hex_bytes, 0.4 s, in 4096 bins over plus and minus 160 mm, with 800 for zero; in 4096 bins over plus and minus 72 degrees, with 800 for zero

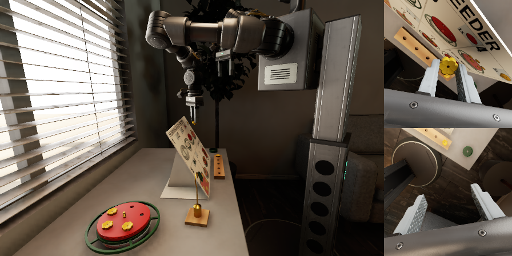R 193 -86 1059, 0 100 0, -61 0 79, 70. L 10 149 915, 0 100 1, -44 0 90, 27. Base. Camera 410, -1 20 98, 100 3 0

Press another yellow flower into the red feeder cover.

8008008008008008005D1BF16B65AE800800800FFA800800800
